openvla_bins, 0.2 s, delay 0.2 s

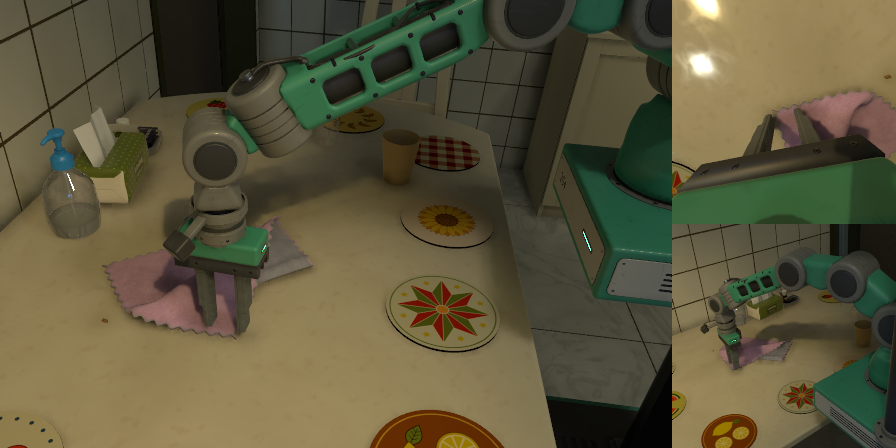R -151 129 825, -5 83 55, -98 -15 15, 36. Camera 1357, 5 -83 -55

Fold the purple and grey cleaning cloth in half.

128 129 128 128 128 129 83
